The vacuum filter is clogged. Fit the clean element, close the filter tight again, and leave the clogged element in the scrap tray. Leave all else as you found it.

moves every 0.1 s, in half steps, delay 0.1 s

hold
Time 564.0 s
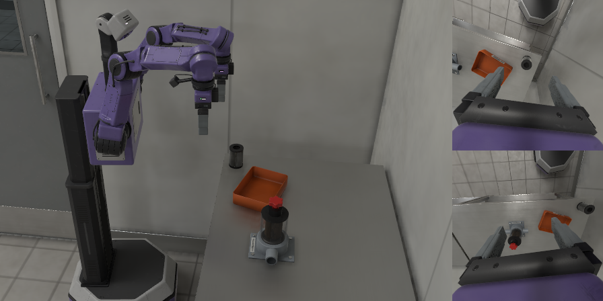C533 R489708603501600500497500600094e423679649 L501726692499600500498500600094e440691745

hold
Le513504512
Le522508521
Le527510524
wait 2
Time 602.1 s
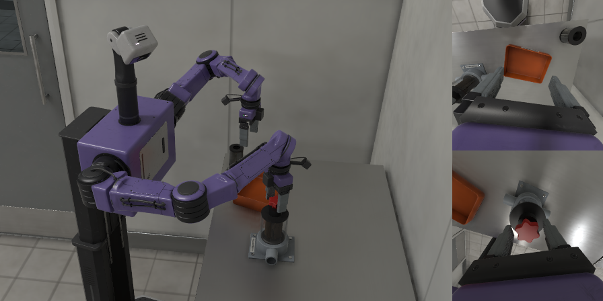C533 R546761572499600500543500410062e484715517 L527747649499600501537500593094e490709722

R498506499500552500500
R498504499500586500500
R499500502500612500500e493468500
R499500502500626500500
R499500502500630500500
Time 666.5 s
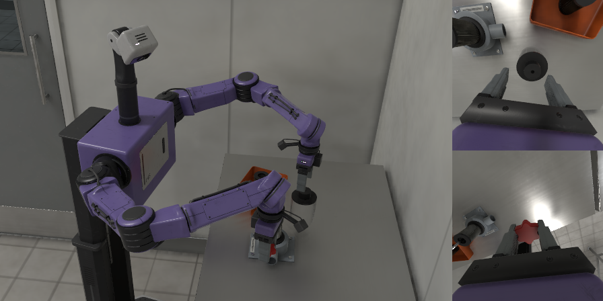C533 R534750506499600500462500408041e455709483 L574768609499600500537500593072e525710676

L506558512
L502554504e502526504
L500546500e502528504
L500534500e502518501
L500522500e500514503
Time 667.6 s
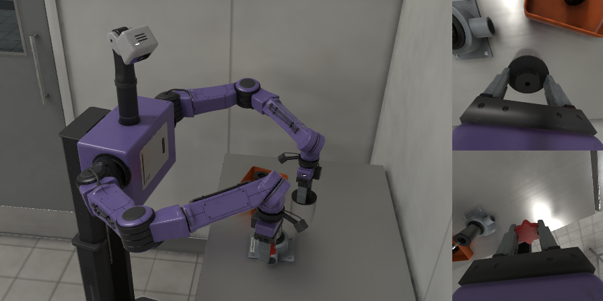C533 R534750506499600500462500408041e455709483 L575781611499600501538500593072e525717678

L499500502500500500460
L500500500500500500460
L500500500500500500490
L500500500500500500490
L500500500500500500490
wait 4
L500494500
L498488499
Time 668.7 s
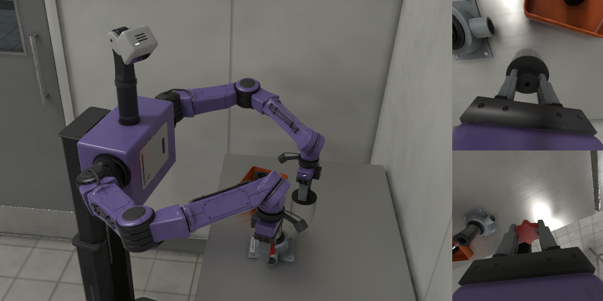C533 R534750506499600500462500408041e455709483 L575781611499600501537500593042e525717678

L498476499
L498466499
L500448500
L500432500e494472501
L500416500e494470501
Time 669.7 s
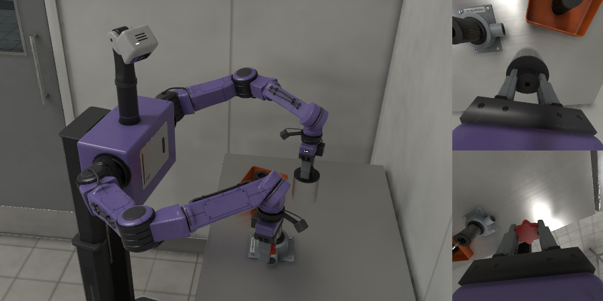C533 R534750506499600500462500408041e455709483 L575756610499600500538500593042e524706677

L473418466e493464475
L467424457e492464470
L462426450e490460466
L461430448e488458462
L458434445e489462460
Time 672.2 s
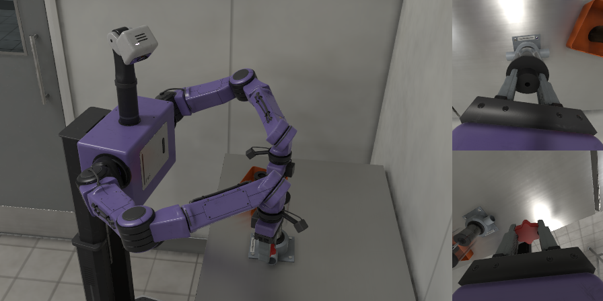C533 R534750506499600500462500408041e455709483 L546752573499600501538500593042e522696653

L499522502
L499510502
L499504502
hold
hold
L500500497
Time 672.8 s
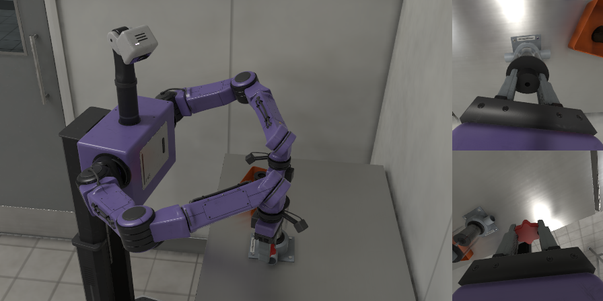C533 R534750506499600500462500408041e455709483 L546756573499600501537500593042e523699653

L501502496
L501506496
L501510498
L500512500
L502512501
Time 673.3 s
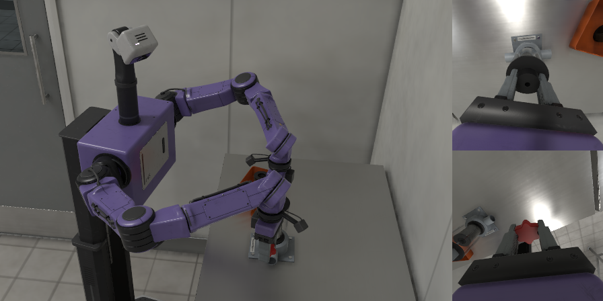C533 R534750506499600500462500408041e455709483 L546758572499600501538500593042e523700653

L502512501
L500512500
L500516500
L500520500
hold
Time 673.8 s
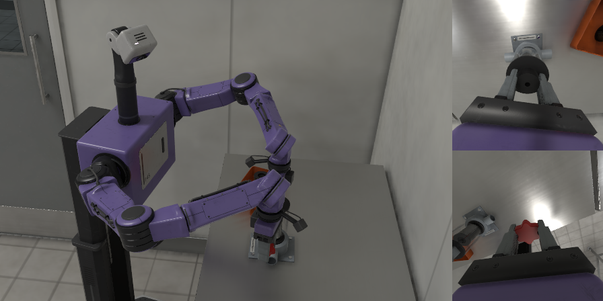C533 R534750506500600500462500408041e455709483 L546759572500600500537500593042e524700653

L500522500
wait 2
L500508500
L500498500
L499494502
L498490503
L496490505
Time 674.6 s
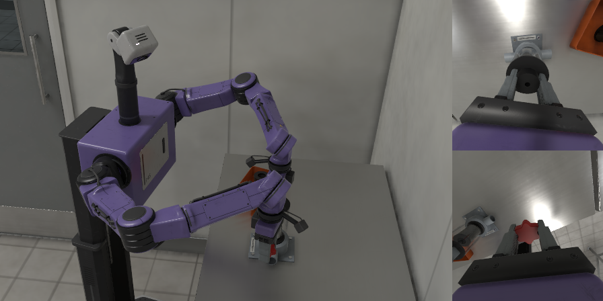C533 R535750506499600500462500408041e455709483 L547759572499600501538500593042e523700653

hold
hold
hold
hold
L500500500e502508504
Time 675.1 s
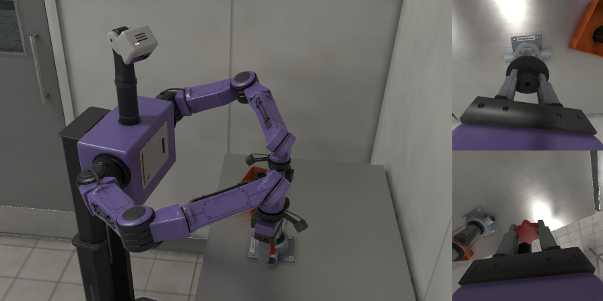C533 R534750506499600500462500408041e455709483 L546758573499600501538500593042e523699653

L497502500
L497506500
L497508500
L500510500
L500512500
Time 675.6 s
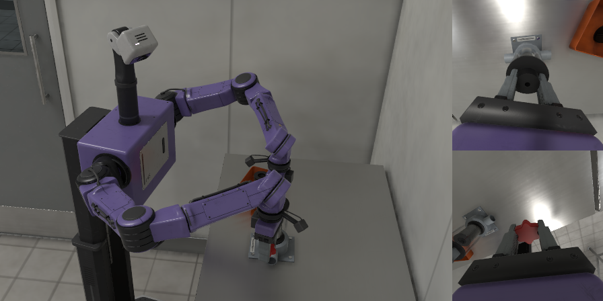C533 R534750506499600500462500408041e455709483 L546759573499600501537500593042e524700653

hold
hold
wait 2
L500504500
L500510500
L500516500
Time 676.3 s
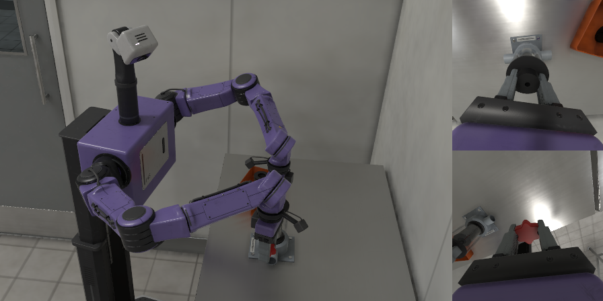C533 R534750506499600500462500408041e455709483 L546760573499600501538500593042e524701653

L497518500
L499518502
L499516502
L500516500
L498516499
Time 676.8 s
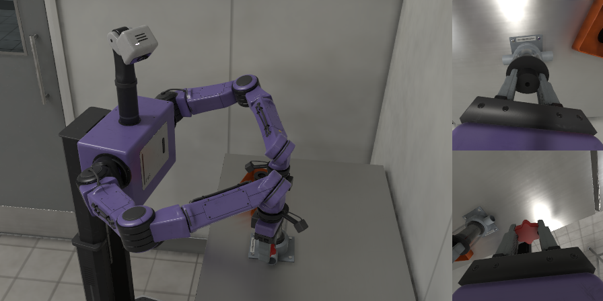C533 R534750506499600500462500408041e455709483 L546764573499600501537500593042e524702653

L500516500
L500516500
L499514502e504514505
L499512502
L499510502
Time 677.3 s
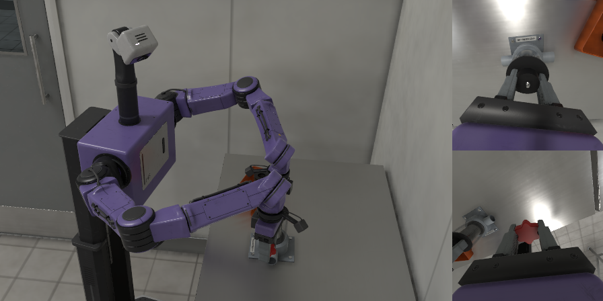C533 R534750506499600500462500408041e455709483 L546768572499600501537500593042e525704653

L500506500
L500506500
hold
hold
L500504500500500500528
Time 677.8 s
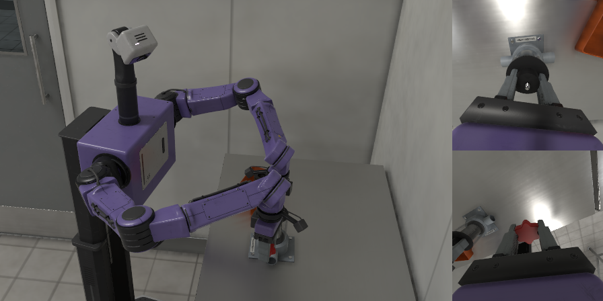C533 R534750506500600500462500408041e455709483 L546769573499600501538500593042e525705653

L500502500500500500533
L500496500
L500490500500500500510
L500474500
L500456500500500500509
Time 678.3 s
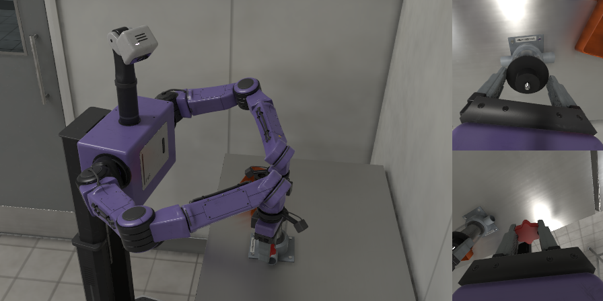C533 R534750506499600500462500408041e455709483 L546769573499600501537500593085e525705653

L499436502
L499430502e490472503
L497446500
hold
L500492500
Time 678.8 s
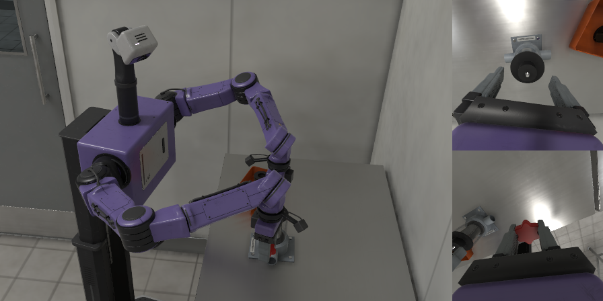C533 R534750506499600500462500408041e455709483 L546757573499600500537500593094e523700654

hold
hold
R500500507500498500500 L498496506
R501498516500496500500 L497492515
R503500530500490500500 L495486531
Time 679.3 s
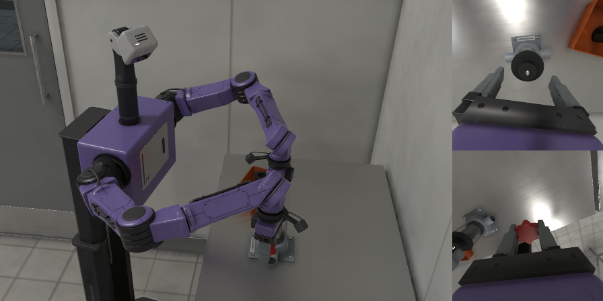C533 R534750506499600500462500407041e455709484 L546756573499600501537500593094e523699653

R507500542500484500500 L493482544
R510500559500478500500 L487478562
R511498570500476500500e529502521 L482476573e492488576
R514498577500474500500 L478480585e490492586
R517500579500472500500 L476484591e485496590
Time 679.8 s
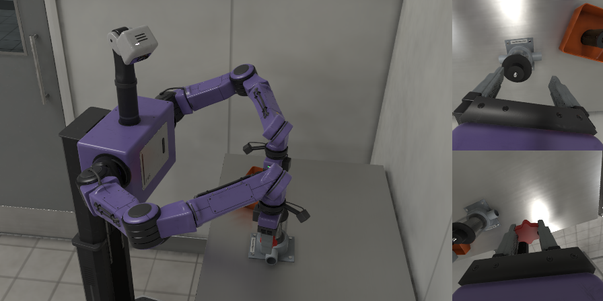C533 R536750515499600500473500404041e459709486 L544752583500600500538500593094e522696664

R516502580500472500500 L475490593e480498594
R515500582501472498500 L472492593e475502593
R513498581501472498500 L472494593e472506591
R513500578500472500500 L472496593e469510588
R511502577500472500500 L475498593e464514588
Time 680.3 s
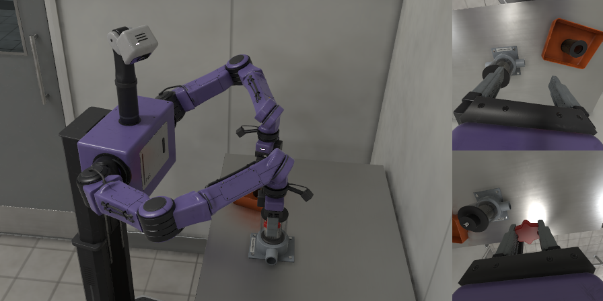C533 R540750533499600500494500400041e467709493 L539749602500600500538500593094e518696684

R511502577500472500500 L477496594e459516584
R511502577501470498500 L477496594e455522583
R508502577501470498500 L477494594e452526581
R510502579501472498500 L477496594e448532579
R512502580500472500500 L477496594
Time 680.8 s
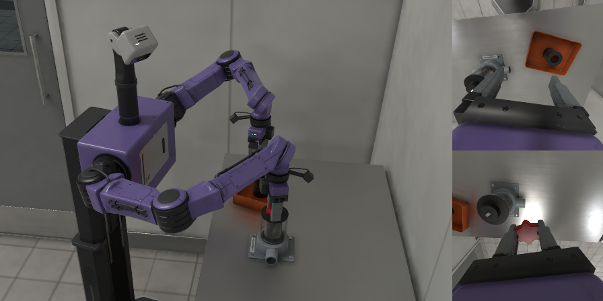C533 R542750549499600500516500401041e475710502 L534749622500600500538500593094e509700703

R513502578500472500500 L475496593
R514502577500472500500 L476494589
R513502568501476498500 L480496579
R511500557501480498500 L482496566
R507500542501484498500 L488498548
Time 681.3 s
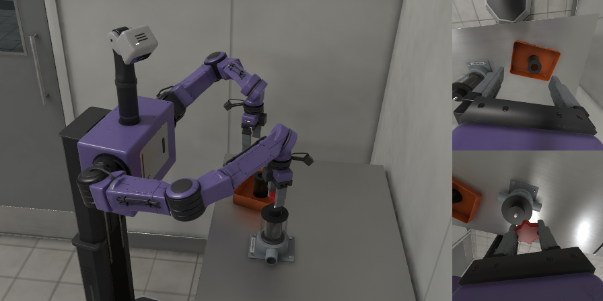C533 R545751566499600500536500407041e481710514 L529748642500600500538500593094e497709718

R505500528500488500500 L492498531
R502500514
hold
hold
R500500500 L500500500
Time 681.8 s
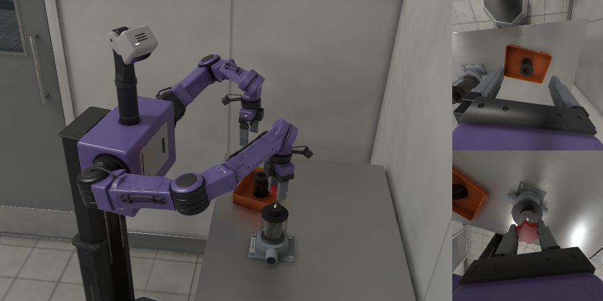C533 R546751572499600500543500410041e483710519 L527747649499600500538500593094e492713722

hold
hold
R499502502
R497508500e501514496
R497516500
R498524499
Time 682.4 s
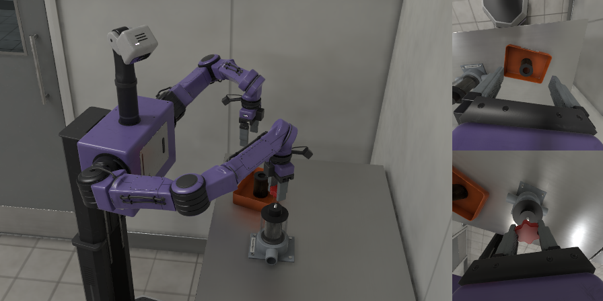C533 R546752572499600500543500410041e483710519 L527747649499600500537500593094e492713722

R498530499
R498532499
R498526499
R498518499
hold
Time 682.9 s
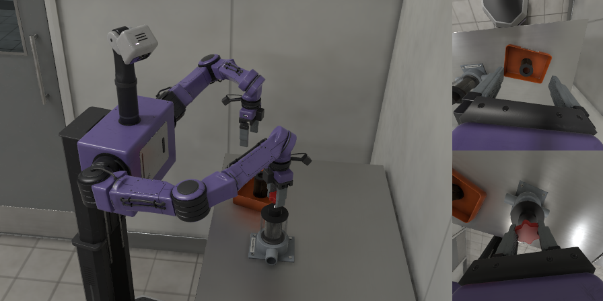C533 R546758572499600500543500410041e484714517 L527747649499600501537500593094e492713722

R500504500
hold
hold
hold
R500502500
R500506500
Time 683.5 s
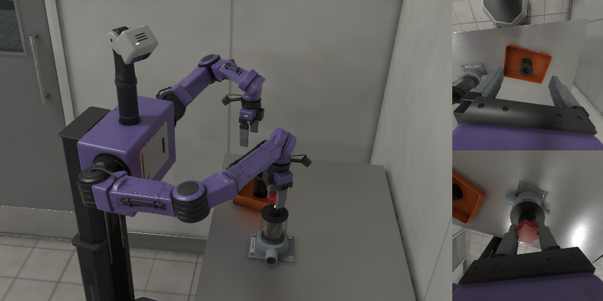C533 R546759572499600500543500410041e484715517 L527747649499600501537500593094e492713722

R500510500
R500512500
R500510500
R500510500
R500508500
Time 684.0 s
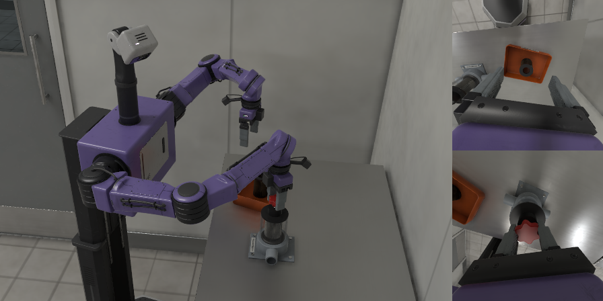C533 R546761572499600500543500410041e484716517 L527747649499600501537500593094e492713722

R498508499
hold
hold
hold
R498506499500516500500
R498506499500530500500
